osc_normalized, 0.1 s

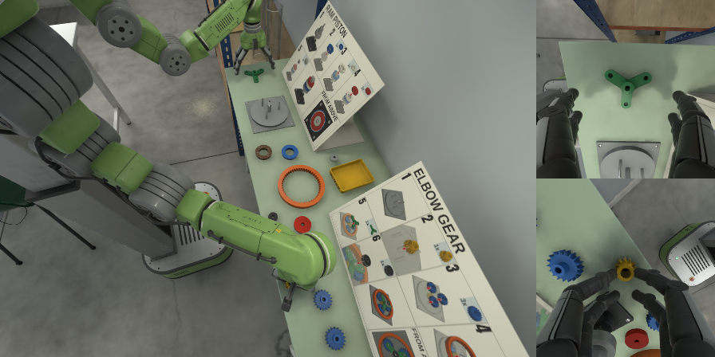R 384 -478 28, 0 0 -100, -77 64 0, 20, tips 18 -17 147, 18 18 147, -18 16 147, -18 -16 147. L 515 304 57, 0 0 -100, 100 -8 0, 126, tips 18 74 147, 18 -74 147, -18 -74 147, -18 74 147. Base. Camera 288 -534 727, 16 44 -88, 95 -32 1

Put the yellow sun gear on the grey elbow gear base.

[0.003, -0.002, 0.002, 0.000, 0.000, 0.000, 0.95, 0.000, 0.034, -0.014, 0.000, -0.048, -0.021, 0.000, -0.046, -0.020, 0.000, 0.049, -0.020, 0.000, 0.000, 0.000, 0.000, 0.000, 0.000, -1.00, 0.000, 0.000, 0.000, 0.000, 0.000, 0.000, 0.000, 0.000, 0.000, 0.000, 0.000, 0.000, 0.000, 0.000, 0.000]
